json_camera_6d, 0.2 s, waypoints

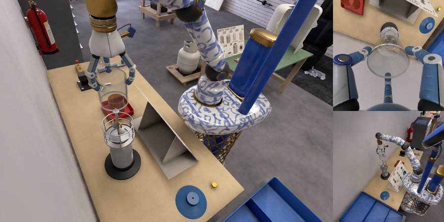R -165 -99 544, -10 69 72, 40 69 -61, 86, tips 0 -50 146, 43 24 146, -47 25 146. Base. Camera 839, 10 -70 -71
{"arm": {"position": [-0.165, -0.099, 0.544], "rotation": [0.910, -0.227, 0.346, 0.401, 0.687, -0.606], "gripper": 0.086, "thumb": [0.000, -0.050, 0.146], "index": [0.043, 0.024, 0.146], "middle": [-0.047, 0.025, 0.146]}, "base": [0.000, 0.000, 0.000]}

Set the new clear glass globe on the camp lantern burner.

{"arm": {"position": [-0.166, -0.094, 0.542], "rotation": [0.910, -0.226, 0.348, 0.402, 0.686, -0.607], "gripper": 0.071, "thumb": [0.000, -0.037, 0.145], "index": [0.027, 0.014, 0.143], "middle": [-0.030, 0.015, 0.144]}, "base": [0.000, 0.000, 0.000]}
